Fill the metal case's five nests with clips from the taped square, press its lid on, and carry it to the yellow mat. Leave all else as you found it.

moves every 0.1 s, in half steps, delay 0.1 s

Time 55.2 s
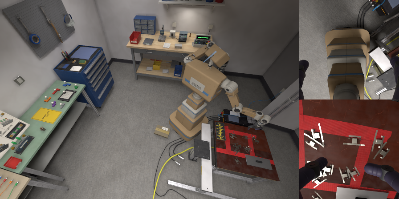C552 R786871414499600501599501483053t500459642i500528631e729813453 L707799565500600500561500421126t500575646i500426647e671718604

R510494488t500511489i500494499
Rt500509493i500495500
R498496500t500507497
Rt500505499i500498500
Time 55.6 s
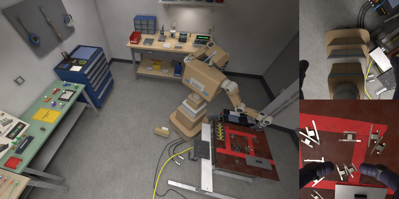C552 R788871411499600500598501481032t500472630i500521631e733809450 L706799565500600500561500421126t500575646i500426647e671718604

Rt500505500
R496498501t500504500i500498499
R496504501t500504500i500499500e504504499 L496504501e503508497
R498516500t500502499i500495498e504516499 L496518501e503522497
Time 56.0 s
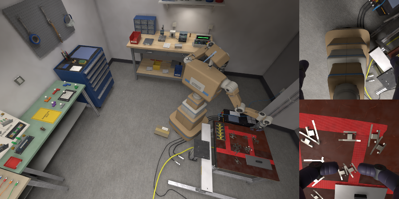C552 R788871411499600500598500481026t500477630i500519630e733809450 L706799565500600500561500421126t500575646i500426647e671718604

R498528500t500502500i500501500e504530499 L498530500e505536497
R498538500e502538500 L498540500e506546499
R498548500e504540499 L496550501e508552500
R496548499e504540501 L496550501e508552500
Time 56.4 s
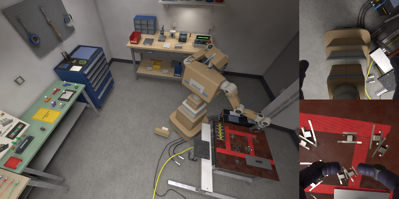C552 R789879411499600499598501481023t500480630i500519630e733815450 L707807565500600500561500421126t500575646i500426647e672725605

R496538501e504540499 L496540501e506544499
R496536501e502540500 L496538499e506544499
R498532500e504538499 L496534501e504542499
R498534500e504538499 L496536501e504542499
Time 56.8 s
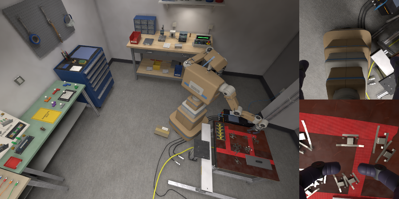C552 R788889411499600499598501481023t500480630i500520630e733825451 L706817565500600500561500421126t500575646i500426647e673736606

R498536500e504538499 L498538500e506542499
R498536500e504538501 L498538500e506542499
R498534500e504540501 L496536501e506542499
R498534500e504542501 L496536501e506542499
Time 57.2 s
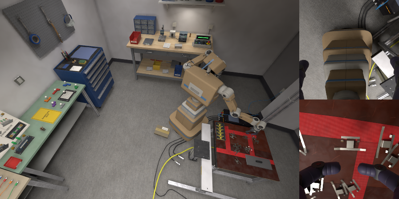C552 R788898411499600499598501481023t500480630i500520630e734833451 L706826565500600500561500421126t500575646i500426647e674745606

R498536500e504540501 L498536500e506544499
R498538500e504542501 L498538500e506546499
R498530502e502544502 L496532499e506542499
R498520502e502536500 L496522499e503532497
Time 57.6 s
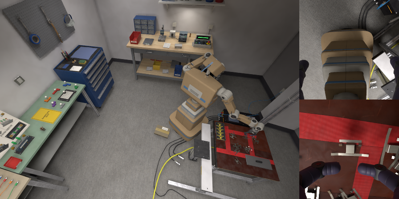C552 R788906411499600500598501481023t500480630i500520630e734843451 L707834565500600500561500421126t500575646i500426647e675754607

Re502518500 Le502518498
hold
hold
hold
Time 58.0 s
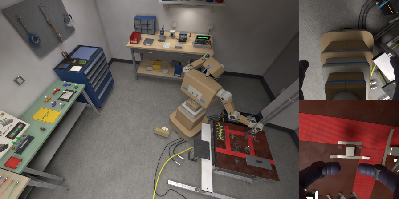C552 R788908411499600499598500481023t500480630i500520630e734848452 L706836565500600500561500421126t500575646i500426647e675758607

hold
R498512500
R498528502500500498500
R498540502
R498546502
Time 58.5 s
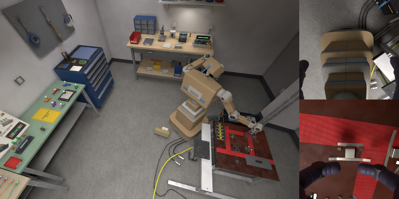C552 R789912411500600499598500481023t500480630i500520630e734848452 L706836565500600500561500421126t500575646i500426647e675758607

R498542502
R498530502
R498514500
hold
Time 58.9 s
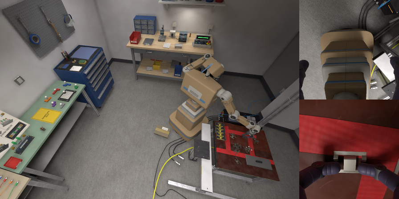C552 R789921412500600500598500481023t500480630i500520630e736847451 L706836565500600500561500421126t500575646i500426647e675758607

hold
hold
R498498500t500504501i500496501
hold
Ri500495500
